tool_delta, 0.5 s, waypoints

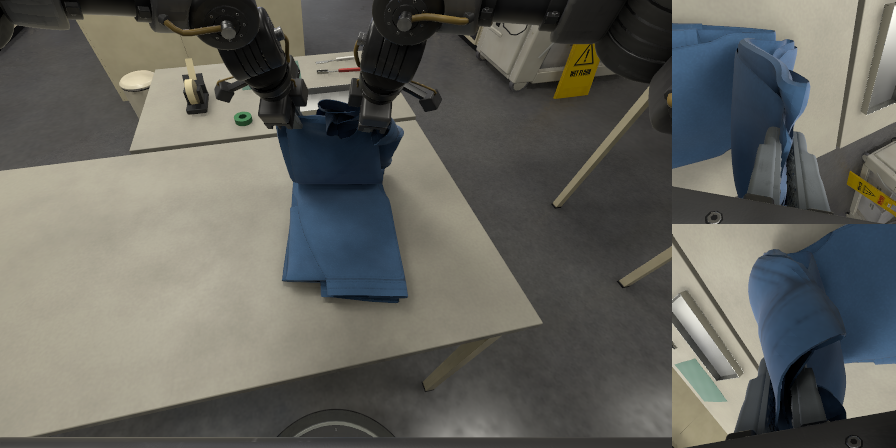R 61 357 536, -7 86 50, -10 49 -86, 11. L -79 360 548, 18 86 48, 10 -50 86, 7. Base. Head 0 52. Camera 627, 0 79 62, 100 0 0

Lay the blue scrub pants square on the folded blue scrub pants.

R525690547490496493497 L484301544509504491499 B500500500
